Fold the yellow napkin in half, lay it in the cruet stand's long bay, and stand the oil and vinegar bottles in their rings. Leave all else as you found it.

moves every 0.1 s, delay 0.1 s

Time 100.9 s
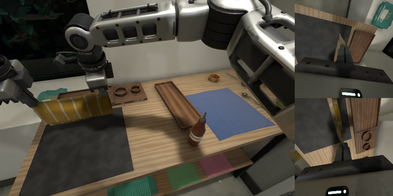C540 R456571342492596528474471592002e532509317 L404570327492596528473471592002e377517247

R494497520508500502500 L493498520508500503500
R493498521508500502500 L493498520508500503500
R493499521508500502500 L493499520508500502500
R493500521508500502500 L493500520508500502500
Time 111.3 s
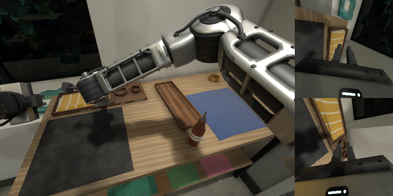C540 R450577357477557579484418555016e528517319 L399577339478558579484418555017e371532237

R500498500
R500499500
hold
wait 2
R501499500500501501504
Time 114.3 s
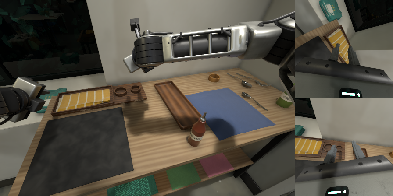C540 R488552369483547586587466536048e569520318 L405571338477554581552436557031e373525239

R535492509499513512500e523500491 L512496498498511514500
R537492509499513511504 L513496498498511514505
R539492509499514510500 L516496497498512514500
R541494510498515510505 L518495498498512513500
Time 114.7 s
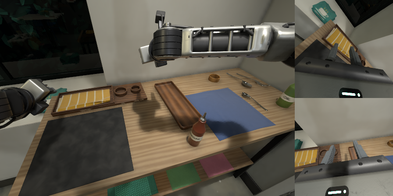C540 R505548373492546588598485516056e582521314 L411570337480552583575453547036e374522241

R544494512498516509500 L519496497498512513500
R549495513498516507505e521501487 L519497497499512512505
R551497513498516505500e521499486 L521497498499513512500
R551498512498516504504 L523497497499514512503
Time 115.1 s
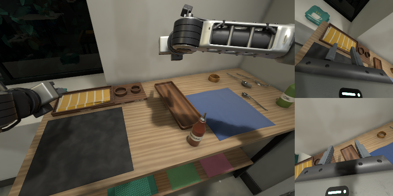C540 R525546378507549587600498493066e590522308 L419568336486550585590470533041e375519244

R552500510498515503500 L526497496498514511500
R553502507498515502503 L529497495498514510504
R553503503498514501500 L531496495499515510500e509487510
R552504500499514501503 L533495495499516509504
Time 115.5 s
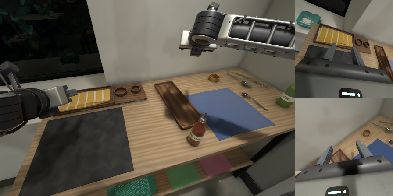C540 R544546382522552583596501474073e596524304 L429567334494551586598484516048e377516246

R552503497500513500500 L536495493499516508500
R552503495500513500500 L539495491498516507504
R552503493500513501500 L542496490498517505500
R552503491500512501505 L545496490498517504506
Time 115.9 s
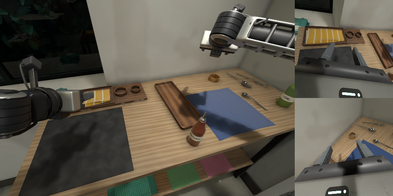C540 R569548381539553575588502453076e606527294 L447565331510553584599498489056e383509252

R552504489500512500500 L549496488498517503500e518486516
R553505488500512499500 L552496486498516501504e520487518
R553506488500511499500 L553498484499515500500e521493520
R552505488500511500505 L552499484500515500504e522496521
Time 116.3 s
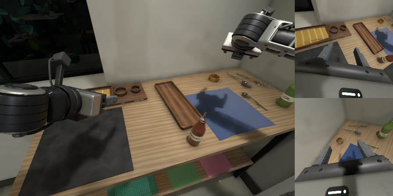C540 R589549377550553569580502440081e611529287 L465563326526556579595501468066e389505258

R551506487500511500500 L552500485501514500500e524499523
R549507486500511499500 L552499485502513499504e526501523
R549509485500511499500 L552499485501512499500
R549508485500510499504 L551498485501512499503
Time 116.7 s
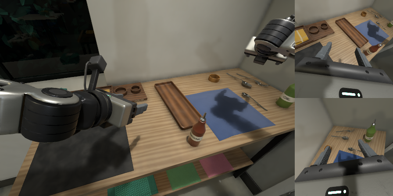C540 R611552371561553560569502428086e616531278 L488563320542555573586501449074e399504268

R547507486500510499500 L548498484501512498500
R544507488500509499500 L546498484501511498503
R540507489500508498500 L542498485501510498500
R537507490501508499500 L539499487501509499500
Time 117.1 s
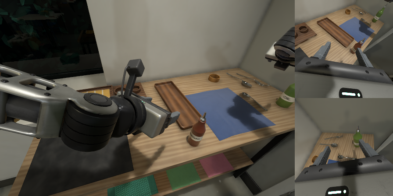C540 R632555365569552550558501419090e618533271 L509562313555553565576500435080e412505276

R531506491500507499500 L533500488501507499500
R526505493500505499503 L527500490501506499500
R520504494500504499500 L520499492501505499500
R514503496e500504498 L515499495500504499505e511500503
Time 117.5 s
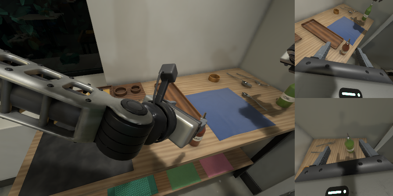C540 R646558362575550543550500413090e619533267 L523562308562551559569500427080e422507280

R509502498500502500500 L510500497500502499500e507499502
R505500499 L506501499
R502500499
hold
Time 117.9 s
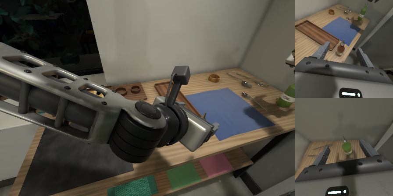C540 R650559360576550541547500412093e619534267 L528562306565550557566500425085e426507281

hold
L500500500500501500500
L500500500500501500503
hold
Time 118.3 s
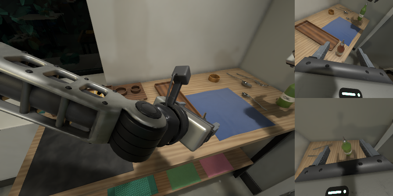C540 R650559360576550541547500412093e619534267 L528562306565550557566500424087e426507281

L500500500500500500494
hold
hold
R500501500
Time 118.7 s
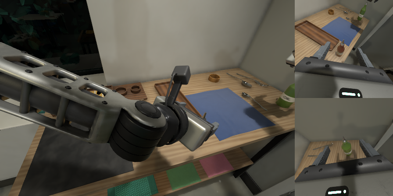C540 R650559360576550541547500412093e619534267 L528562306565550557565500424082e426507281

R500504500e500504500 L500504500e500504500
R500511500e500511500 L500512500e500511500
R500519500e500518500 L500520500e500519500
R500525500e500522500 L500525500e500525501
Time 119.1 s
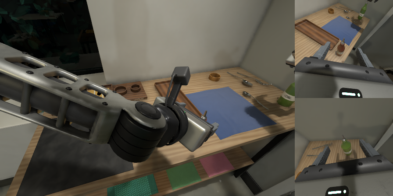C540 R650559360576550541547500412093e619533267 L528563306565550557565500424082e426506282

R500528500e500522500 L500527500e500527502
R500524500e500521500 L500523500e500524501
R500521500e500521500 L500521500e500521500
R500520500e500521500 L500520500e500520500
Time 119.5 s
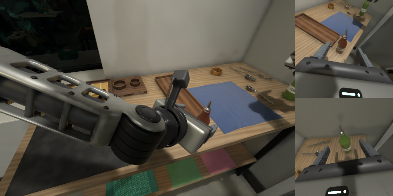C540 R650560360576550541547500412093e619534267 L528564306565550557566500424082e426509282

R500519500e500520500 L500519500e500518500
R500517500e500518500 L500517500e500518500
R500517500e500518500 L500517500e500517499
R500514500e500520501 L500514500e500514497
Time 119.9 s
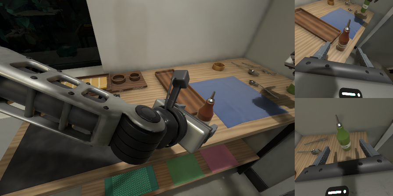C540 R650560360576550541547500412093e619534267 L528564306565550557565500424082e426508282

Re500512501
hold
hold
hold
